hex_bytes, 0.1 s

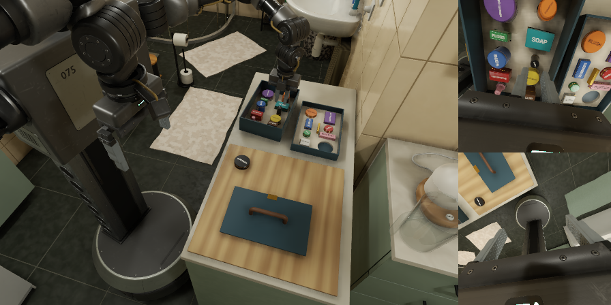R -157 408 367, 0 100 0, -50 0 -86, 110. L 211 760 914, 1 100 0, 91 -1 -41, 24. Camera 868, 0 77 64, 100 0 0

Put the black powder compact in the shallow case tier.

80080080080080080000077780980680080189D6B2
